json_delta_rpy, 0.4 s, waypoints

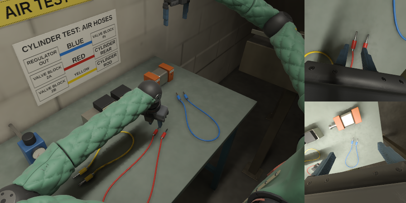R 816 -259 374, 0 0 -100, 0 -100 0, 110. L 610 44 73, 10 -24 -97, -92 -39 0, 33. Camera 102 510 783, 57 -50 -65, -66 -75 0

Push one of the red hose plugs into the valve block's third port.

{"right": {"position": {"x": 0.0, "y": 0.3, "z": 0.0}}, "left": {"position": {"x": 2.4, "y": 3.1, "z": -59.0}, "rotation": {"roll": 0.0, "pitch": 0.1, "yaw": -0.5}}}
